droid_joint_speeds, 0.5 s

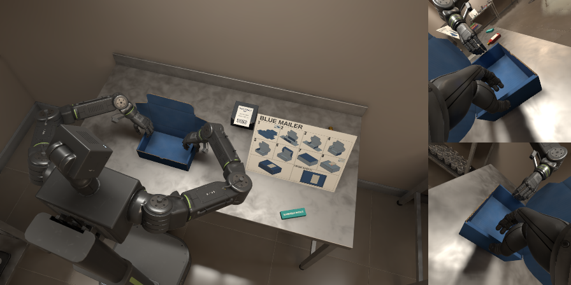R joints 61 43 -77 88 103 -62 -57, 485 -122 101, -8 0 -100, -3 100 0, 30, tips 13 18 104, 17 61 105, 3 60 105, -11 61 102, -24 62 92. L joints 58 44 -75 88 103 -62 -54, 479 126 94, -14 -2 -99, -5 100 -1, 30, tips 13 -18 105, 17 -60 106, 3 -61 105, -11 -62 102, -23 -63 92. Torso joints 782. Base. Camera -162 -494 1444, 46 19 -87, 37 -93 0

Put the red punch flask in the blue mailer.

[0.08, 0.05, -0.04, 0.11, -0.01, 0.04, 0.05, 0.63, 0.000, 0.000, 0.000, 0.000, 0.000, 0.000, 0.000, 0.000, 0.000, 0.000, 0.000, 0.000, 0.000, 0.000, 0.000, 0.04, 0.05, 0.03, 0.11, -0.04, 0.03, 0.06, 0.63, 0.000, 0.000, 0.000, 0.000, 0.000, 0.000, 0.000, 0.000, 0.000, 0.000, 0.000, 0.000, 0.000, 0.000, 0.000, -0.001, 0.000, 0.000, 0.000]
